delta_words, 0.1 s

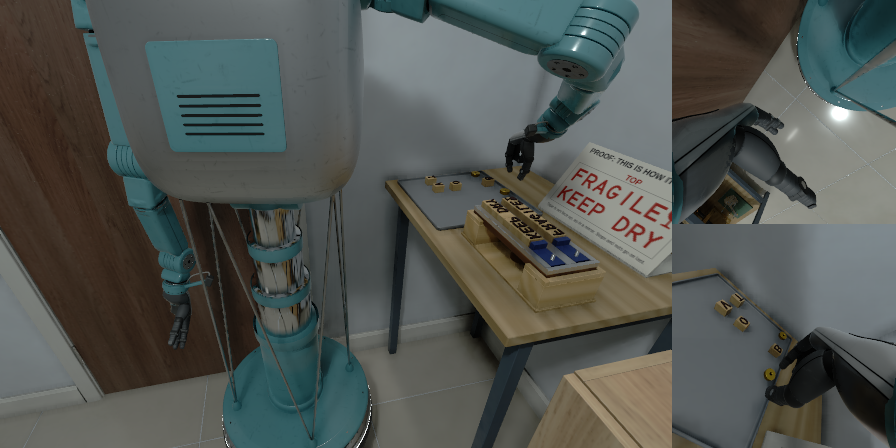R 463 375 855, 0 100 0, -14 0 99, 20, tips 16 23 124, 15 71 125, 6 44 74. L -434 726 612, -4 57 -82, 25 -79 -56, 96, tips 15 12 123, 21 -106 124, 4 -106 125. Base. Camera 1268, -1 52 85, 100 3 0

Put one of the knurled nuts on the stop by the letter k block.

R right 2 down 10 away 16 cw 3 open 1t500499500i500500500m500500500 L near 1 tipaway 0t500500500i500500500 B500500500
